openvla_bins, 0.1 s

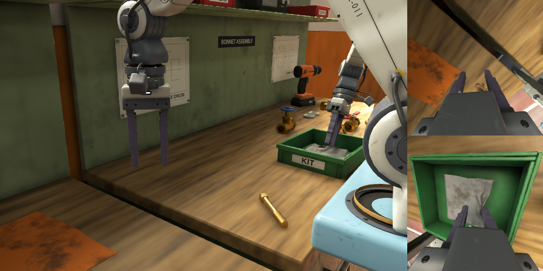R 413 20 1090, -28 96 -1, 62 19 76, 30. L -100 44 622, 0 96 29, 99 -3 12, 41. Camera 1237, 1 -96 -29

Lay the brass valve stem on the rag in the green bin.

123 116 116 133 133 124 103 128 128 128 128 128 128 129
